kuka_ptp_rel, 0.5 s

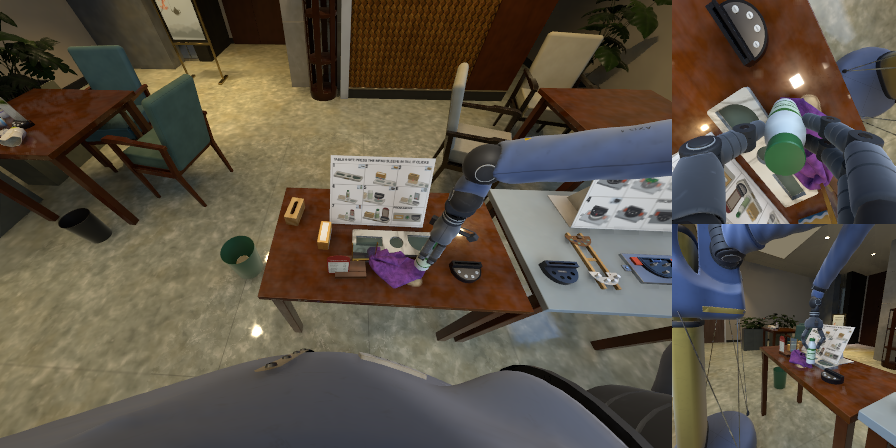R joints 103 53 -125 129 -66 -10 15, 549 -303 902, 0 -1 -100, -83 56 -1, 45, tips 0 -35 176, 15 32 178, -15 34 178. Torso joints 781. Base. Camera 130 -2 1588, 59 5 -80, 8 -100 0

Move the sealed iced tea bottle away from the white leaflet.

PTP_REL {A1 -2.94, A2 0.41, A3 0.96, A4 -0.77, A5 0.88, A6 -2.13, A7 -1.09}
GRIP(30.6)
SET_torso({t1 -1.4})
